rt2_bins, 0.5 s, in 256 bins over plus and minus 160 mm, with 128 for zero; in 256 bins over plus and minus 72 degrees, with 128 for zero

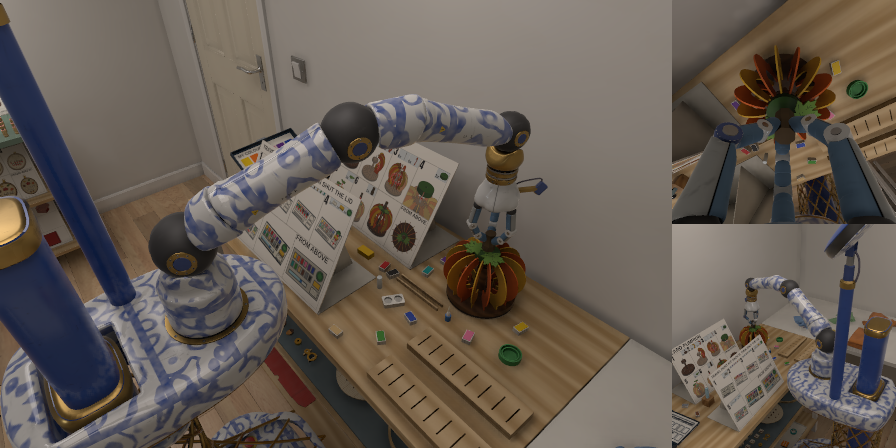R 642 -206 185, 0 0 -100, -88 -48 0, 10, tips 0 -13 145, 12 7 145, -12 5 145. Base. Camera -58 -645 821, 45 66 -60, 80 -60 -6

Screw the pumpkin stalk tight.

0 128 128 128 128 128 92 255 128 128 128 128 128 128 128 128 128 128 128 128
